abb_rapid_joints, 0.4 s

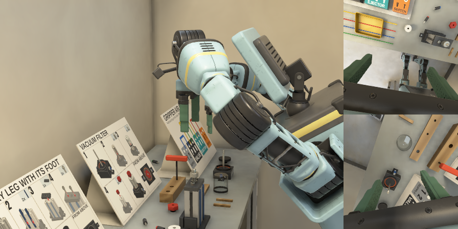R joints 152 59 -93 115 -67 103 109, 428 -286 233, 1 0 -100, 78 63 1, 76. L joints 170 48 -94 97 128 -115 57, 411 264 385, 0 -1 -100, 0 -100 1, 110. Torso joints 331. Base. Camera 108 1498 679, 27 -94 -21, -96 -27 -2
T_ROB_R: MoveAbsJ [151.9,59.5,-93.4,115.2,-66.8,103.0,109.1], vmax, fine, tool0;
T_ROB_R: g_MoveTo 76.4;
T_ROB_L: MoveAbsJ [169.8,47.6,-94.0,96.9,128.1,-115.4,57.1], vmax, fine, tool0;
T_ROB_L: g_MoveTo 110.0;
Set_torso [331.0];
Set_base [0.0,0.0,0.0];

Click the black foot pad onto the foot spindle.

T_ROB_R: MoveAbsJ [152.1,70.4,-96.5,110.4,-73.5,106.5,90.9], vmax, fine, tool0;
T_ROB_L: MoveAbsJ [169.9,47.6,-94.0,96.9,128.1,-115.4,57.1], vmax, fine, tool0;
